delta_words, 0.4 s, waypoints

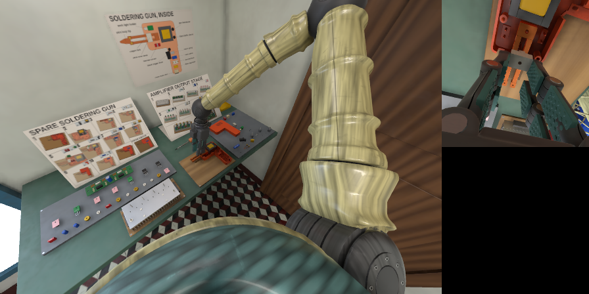R -117 579 524, -15 98 -14, 66 -1 -75, 25. Base. Head -27 47. Camera 1455, 0 73 68, 100 0 0

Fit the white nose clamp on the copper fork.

R right 1 down 2 away 1 tipaway 0 close 6 E501500
